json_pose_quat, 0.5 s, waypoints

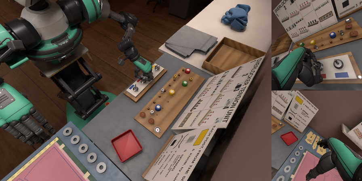R 452 -281 1122, 0 0 -100, 100 0 0, 96, tips 15 -12 123, 21 106 124, 4 106 125, -13 107 122, -28 104 102. L 458 200 858, 3 -7 -100, -94 -34 0, 14, tips 17 -26 107, 18 -66 109, 7 -44 68, -10 -41 60, -21 -40 54. Base. Camera 793 -237 1525, -39 43 -81, 76 65 -3
{"right": {"position": [0.452, -0.281, 1.122], "rotation": [0.000, -0.707, -0.707, 0.000], "gripper": 0.096, "thumb": [0.015, -0.012, 0.123], "index": [0.021, 0.106, 0.124], "middle": [0.004, 0.106, 0.125], "ring": [-0.013, 0.107, 0.122], "little": [-0.028, 0.104, 0.102]}, "left": {"position": [0.458, 0.200, 0.858], "rotation": [0.019, 0.819, -0.573, 0.029], "gripper": 0.014, "thumb": [0.017, -0.026, 0.107], "index": [0.018, -0.066, 0.109], "middle": [0.007, -0.044, 0.068], "ring": [-0.010, -0.041, 0.060], "little": [-0.021, -0.040, 0.054]}, "base": [0.000, 0.000, 0.000]}

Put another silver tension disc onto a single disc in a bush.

{"left": {"position": [0.459, 0.200, 0.850], "gripper": 0.010, "thumb": [0.016, -0.027, 0.106], "index": [0.018, -0.062, 0.107], "ring": [-0.010, -0.041, 0.059]}}
